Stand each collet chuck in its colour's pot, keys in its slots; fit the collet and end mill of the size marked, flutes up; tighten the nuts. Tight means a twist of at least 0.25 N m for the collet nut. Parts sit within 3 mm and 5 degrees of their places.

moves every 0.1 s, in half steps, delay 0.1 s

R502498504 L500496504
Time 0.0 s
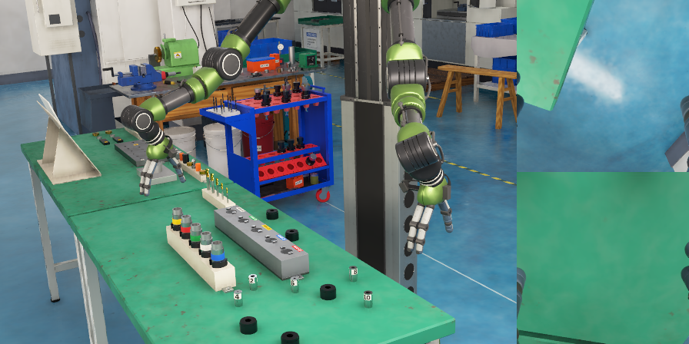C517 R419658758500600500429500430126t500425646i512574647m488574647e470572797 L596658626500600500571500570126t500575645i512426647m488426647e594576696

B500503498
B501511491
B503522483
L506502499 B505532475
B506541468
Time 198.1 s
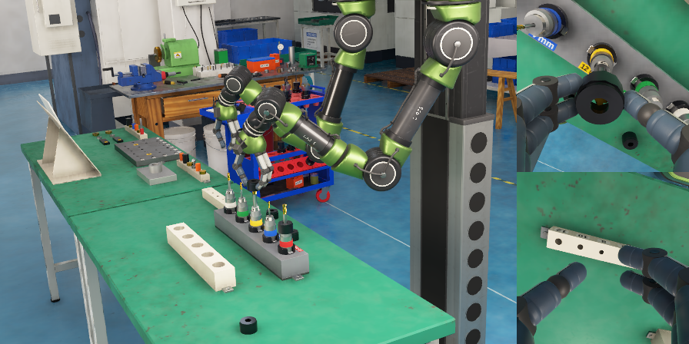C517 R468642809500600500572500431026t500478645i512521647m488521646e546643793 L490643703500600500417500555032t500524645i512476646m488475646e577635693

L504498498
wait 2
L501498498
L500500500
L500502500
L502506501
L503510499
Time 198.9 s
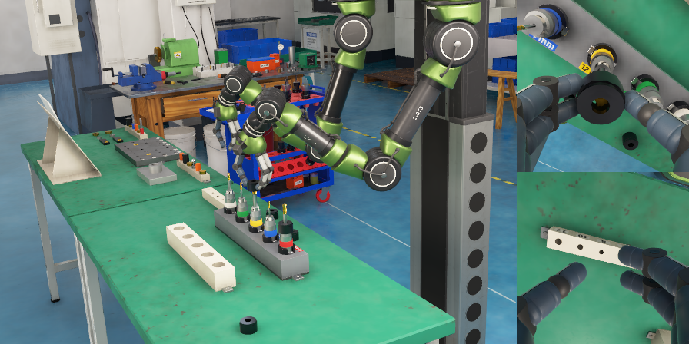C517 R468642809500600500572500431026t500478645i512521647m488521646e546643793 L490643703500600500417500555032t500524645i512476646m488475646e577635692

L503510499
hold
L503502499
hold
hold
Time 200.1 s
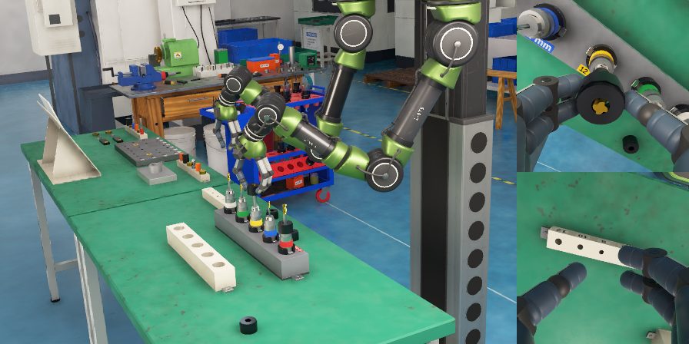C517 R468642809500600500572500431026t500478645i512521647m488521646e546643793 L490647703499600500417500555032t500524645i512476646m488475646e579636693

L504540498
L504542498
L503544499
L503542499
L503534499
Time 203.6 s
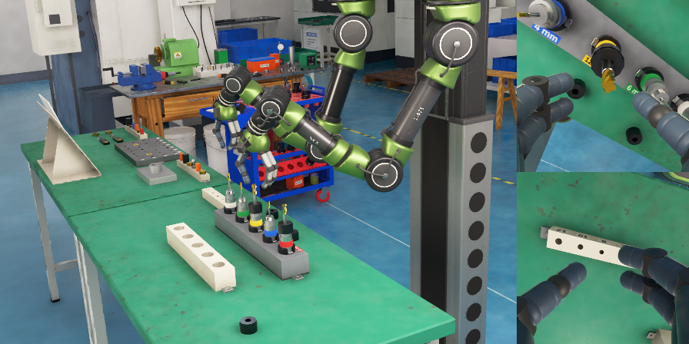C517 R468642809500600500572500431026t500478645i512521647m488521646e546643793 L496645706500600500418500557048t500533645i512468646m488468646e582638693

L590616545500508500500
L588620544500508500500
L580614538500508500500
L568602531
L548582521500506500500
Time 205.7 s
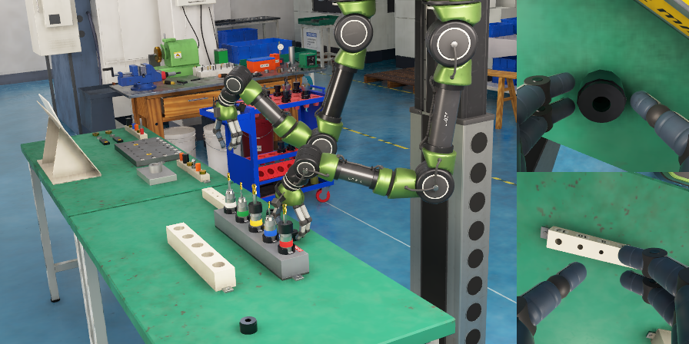C517 R468642809500600500572500431026t500478645i512521647m488521646e546643793 L515687716500600500422500563046t500532646i512469647m488469646e613647693

hold
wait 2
Lt500494500i500505500m500504500
hold
Lt500494500i500505500m500504500
Lt500494500i500505500m500504500
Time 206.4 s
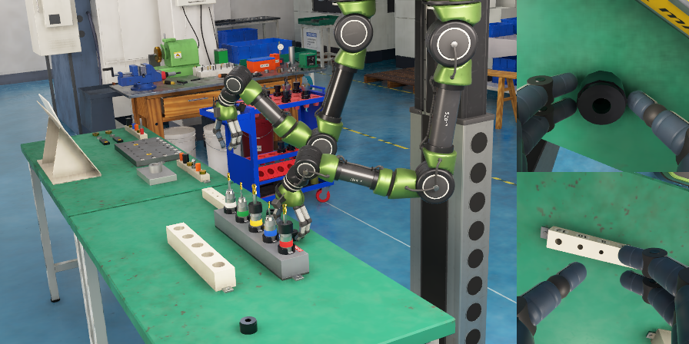C517 R468642809500600500572500431026t500478645i512521647m488521646e546643793 L515687716500600500422500563037t500527646i512473647m488472646e613647693

Lt500499500i500505500m500504501
Li500501500m500504501
Lt500496498i500502499m500501499
L503496499t500490497i500505498m500503498
L503476499t500487496i500508498m500506498
L500450500i500509498m500508498
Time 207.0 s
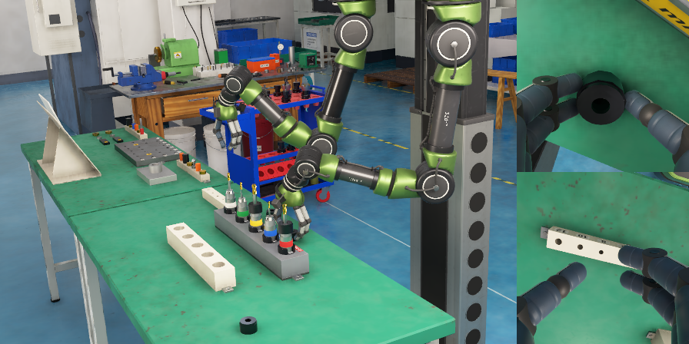C517 R468642809500600500572500431026t500478645i512521647m488521646e546643793 L515687716500600500422500563032t500524645i512475647m488474646e613647693

L490418501
L478392505i500510497
L453376508
L429368515
L409368516
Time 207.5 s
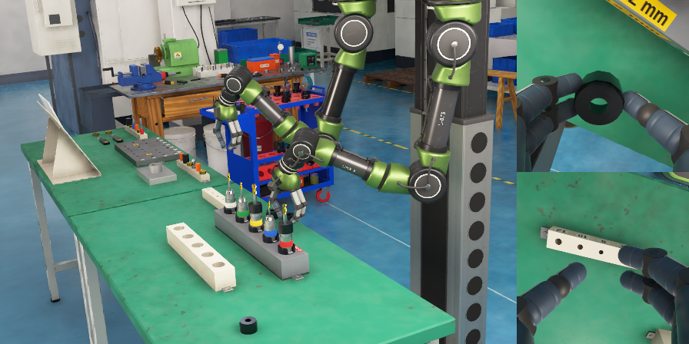C517 R468642809500600500572500431026t500478645i512521647m488521646e546643793 L510669717500600500422500563031t500523645i512475647m488475646e601645695

L400370520
L395374521
L394380523
L402406521
L417440516
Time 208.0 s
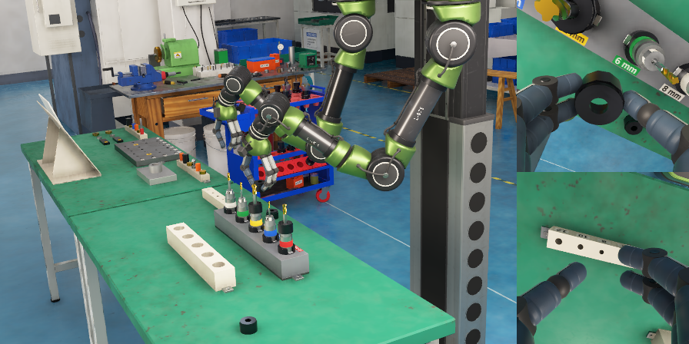C517 R468642809500600500572500431026t500478645i512521647m488521646e546643793 L489645721500600500422500563031t500523645i512475646m488475646e574633700

L446486511
L473520505
L492538502
L500540500
L503528499
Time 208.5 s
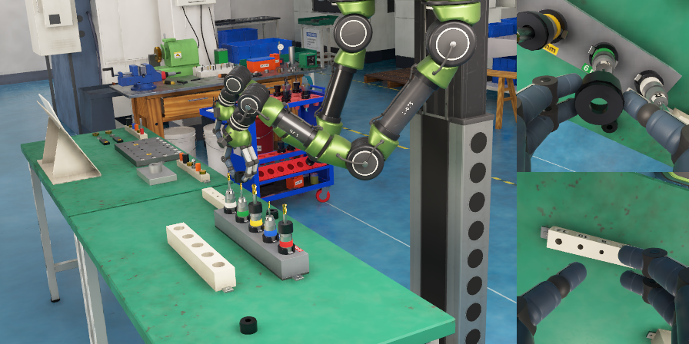C517 R468642809500600500572500431026t500478645i512521647m488521646e546643793 L480645723501600500422501563031t500523645i512475646m488475646e569630700

L503516499
hold
hold
hold
hold
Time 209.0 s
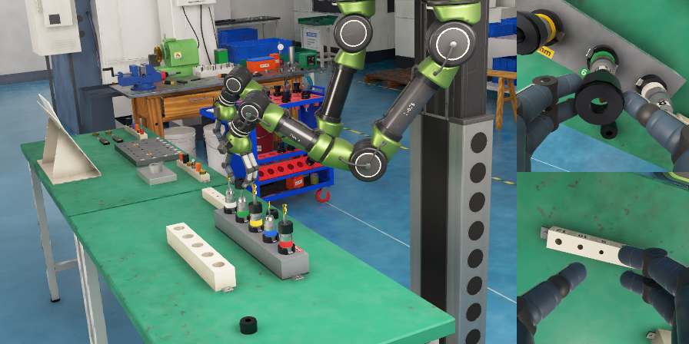C517 R468642809500600500572500431026t500478645i512521647m488521646e546643793 L480648723500600500422500563031t500523645i512475646m488475646e570631700

L502498501
L500498500
L499502502
L500506500
L503510499t500491498m500509498
L503510499
L503512499
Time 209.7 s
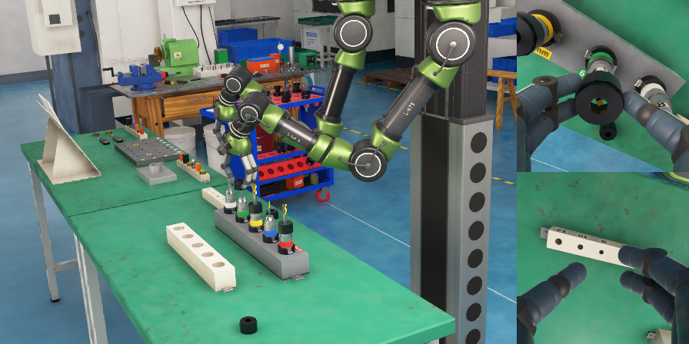C517 R468642809500600500572500431026t500478645i512521647m488521646e546643793 L480649723500600500422500563031t500524645i512475646m488475646e570631700

L503514499
L503522499
L503530499
L503536499
L503536499
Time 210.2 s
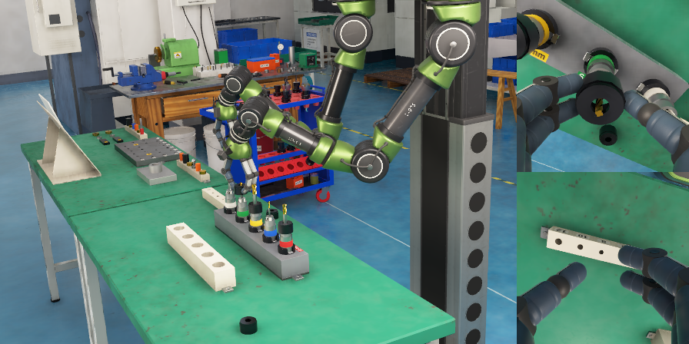C517 R468642809500600500572500431026t500478645i512521647m488521646e546643793 L480654724500600500422500563031t500524645i512476646m488475646e572632700

L504528498
L504518498
L503510499
L503506499
hold
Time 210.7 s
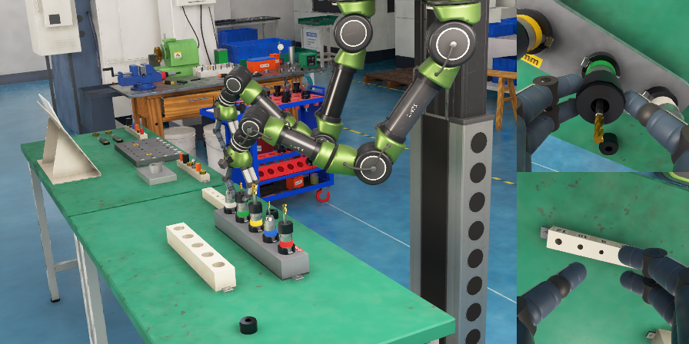C517 R468642809500600500572500431026t500478645i512521647m488521646e546643793 L480659723500600500422500563031t500524645i512476646m488475646e573633700

L504500498
L506500499
L504500500
hold
L502498501
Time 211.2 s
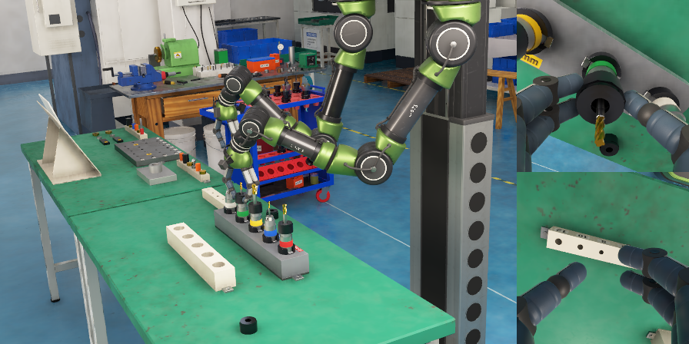C517 R468642809500600500572500431026t500478645i512521647m488521646e546643793 L480659723500600500422500563031t500524645i512476646m488476646e574633700

L502500501
L501500498
L501502498
hold
L503500499
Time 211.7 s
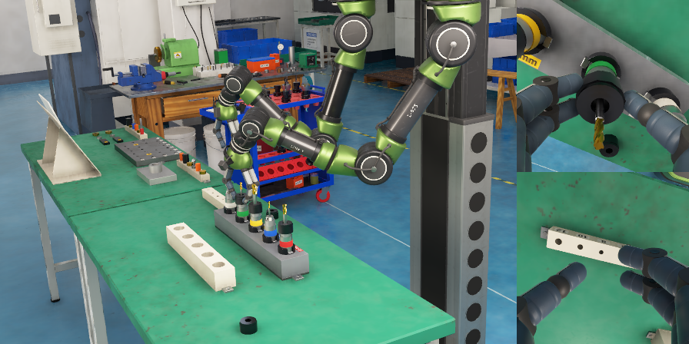C517 R468642809500600500572500431026t500478645i512521647m488521646e546643793 L480660724500600500422500563031t500524645i512476646m488475646e574633700

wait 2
L501500498t500495499i500504500m500504499
Lt500501500i500501500m500501500
Lt500502500i500499500m500499500
L503496499t500503500i500498500m500497500
L503476499t500503500i500496500m500496500
L503450499t500507500i500493500m500493500
L503422499i500495500m500496500
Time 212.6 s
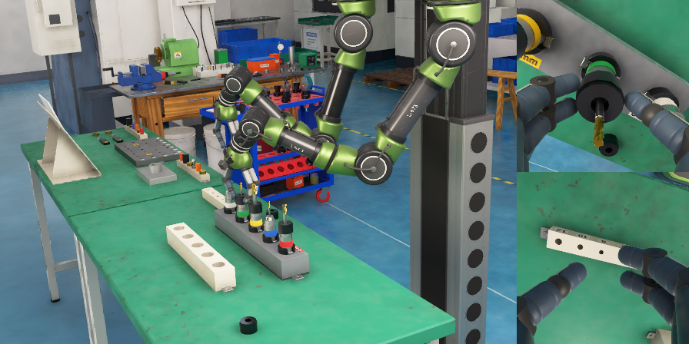C517 R468642809500600500572500431026t500478645i512521647m488521646e546643793 L480657723500600500422500563041t500529646i512471647m488471647e573633700

L504404498500498500500
L505390489500490500500
L504388472500482500500
L505420428500474500500
L506462381500470500500
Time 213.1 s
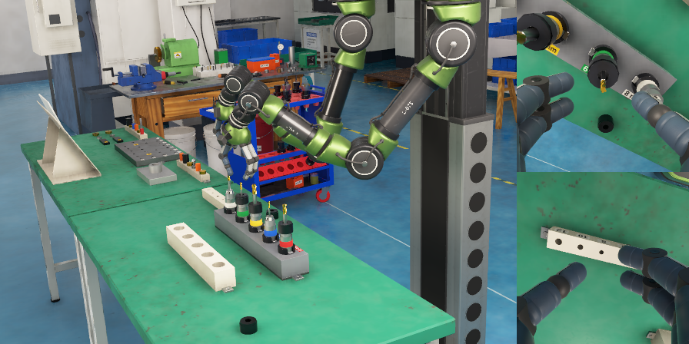C517 R468642809500600500572500431026t500478645i512521647m488521646e546643793 L480637720500600500417500557048t500533646i512468647m488468647e567628700

L508502347501466498500
L511524332501466498500
L510538329500466500500
L510544329500466500500
L512548330498464499500
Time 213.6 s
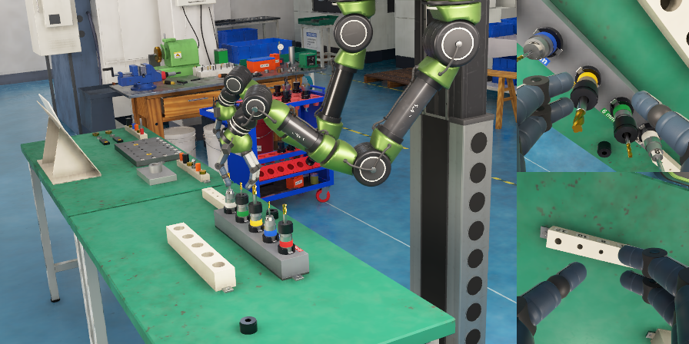C517 R468642809500600500572500431026t500478645i512521647m488521646e546643793 L481641688500600501407500536048t500533646i512468647m488468647e570631687

L509548331497464501500
L510550329497464501500
L510550329499466502500
L512550330500466500500
L512548330500466500500
